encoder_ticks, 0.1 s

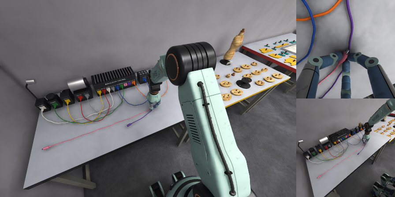R joints 4 37 94 1 40 157, 513 -40 18, 0 0 -100, -95 -31 0, 11, tips 0 -17 147, 10 7 147, -9 7 147. Torso joints 255. Base. Camera 47 181 681, 62 -24 -75, -37 -93 0
2097,2470,3123,2064,2498,3830,11,0,-17,147,10,7,147,-9,7,147,255,0,0,2048

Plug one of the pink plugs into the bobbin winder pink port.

2098,2462,3126,2063,2503,3830,0,0,-11,145,9,3,145,-12,6,148,255,0,0,2048
